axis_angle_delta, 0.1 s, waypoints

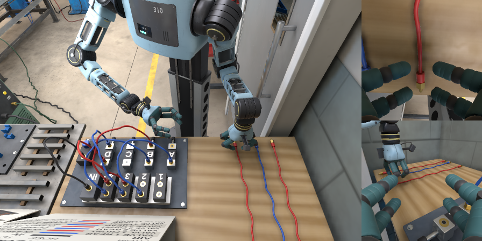R 284 164 969, 3 100 -3, 100 -3 0, 61, tips 18 -38 131, 19 39 131, -19 39 131, -19 -38 131. L 190 396 879, 0 0 -100, 56 -83 0, 22, tips 19 19 109, 19 -19 109, -19 -19 109, -19 19 109. Base. Camera 670 483 1591, -52 -38 -77, -53 84 -6

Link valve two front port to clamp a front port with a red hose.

right position: 0.0 0.0 0.0; gripper: 6.1; thumb: 0.0 0.0 0.0; index: 0.0 0.0 0.0; middle: 0.0 0.0 0.0; ring: 0.0 -0.1 0.0
left position: -0.2 0.1 -2.1; gripper: 2.2; thumb: 0.0 0.0 0.0; index: 0.0 0.0 0.0; middle: 0.0 -0.1 0.0; ring: 0.0 0.0 0.0
base: 0.0 0.0 0.0
